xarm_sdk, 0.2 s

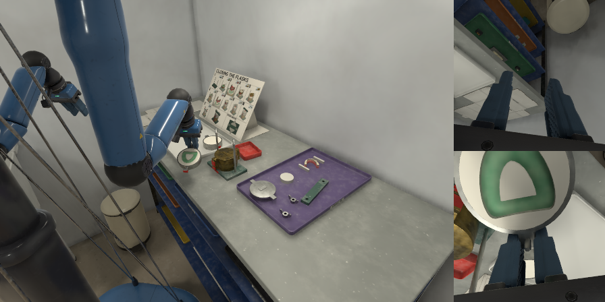R 417 -227 110, 30 1 -95, -1 100 0, 16. L 417 217 250, 42 0 -91, 2 100 1, 38. Base. Camera -365 -518 580, 84 17 -52, 16 -99 -6
right.set_servo_cartesian([417.3, -227.4, 110.1, 179.8, 17.6, -179.3])
right.set_gripper_position(141)
left.set_servo_cartesian([416.6, 216.9, 249.8, 179.4, 24.8, 178.6])
left.set_gripper_position(341)
base.move(0.0, 0.0, 0.0)

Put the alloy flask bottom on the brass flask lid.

right.set_servo_cartesian([407.7, -249.9, 109.1, 177.3, 12.1, -193.0])
right.set_gripper_position(0)
left.set_servo_cartesian([417.0, 217.0, 249.7, 179.4, 24.8, 178.6])
base.move(0.1, 0.0, 0.0)
